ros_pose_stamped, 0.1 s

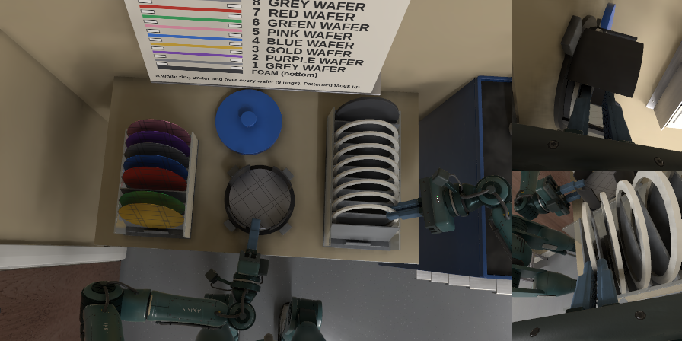R 407 -267 960, -18 79 -59, 95 -1 -31, 4. L 367 35 881, 98 -10 -15, 15 0 99, 16. Base. Camera 309 29 1957, 17 1 -98, 6 -100 0
right_pose: {position: {x: 0.4075, y: -0.2671, z: 0.9604}, orientation: {x: -0.678, y: -0.579, z: -0.208, w: 0.403}}
right_gripper: {position: 0.0041}
left_pose: {position: {x: 0.3673, y: 0.0350, z: 0.8806}, orientation: {x: 0.561, y: 0.512, z: 0.433, w: 0.486}}
left_gripper: {position: 0.0160}
base: {forward: 0.0000, left: 0.0000, turn_left: 0.000}

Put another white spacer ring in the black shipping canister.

right_pose: {position: {x: 0.4074, y: -0.2671, z: 0.9624}, orientation: {x: -0.678, y: -0.578, z: -0.212, w: 0.403}}
right_gripper: {position: 0.0000}
left_pose: {position: {x: 0.3663, y: 0.0350, z: 0.8812}, orientation: {x: 0.564, y: 0.515, z: 0.429, w: 0.482}}
base: {forward: 0.0002, left: 0.0000, turn_left: 0.000}
